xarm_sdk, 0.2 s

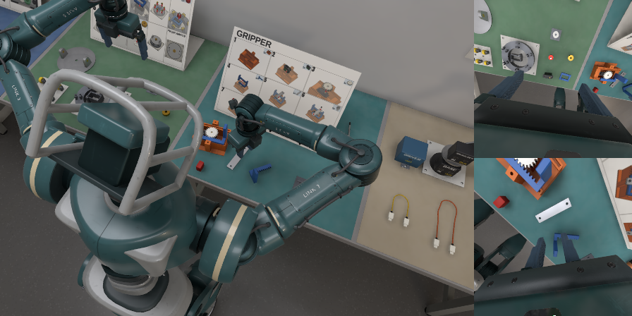R 372 -121 110, 0 0 -100, 91 -42 1, 32. L 444 302 281, -1 0 -100, 1 -100 0, 110. Base. Camera -153 -279 1040, 46 16 -87, 40 -92 4
right.set_servo_cartesian([371.7, -120.6, 110.4, 179.7, 0.2, 65.4])
right.set_gripper_position(247)
left.set_servo_cartesian([444.4, 301.5, 281.3, -180.0, 0.5, 0.6])
left.set_gripper_position(850)
base.move(0.0, 0.0, 0.0)

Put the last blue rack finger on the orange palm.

right.set_servo_cartesian([348.5, -157.6, 99.4, 179.7, 0.2, 51.9])
left.set_servo_cartesian([444.4, 301.6, 281.6, -180.0, 0.5, 0.6])
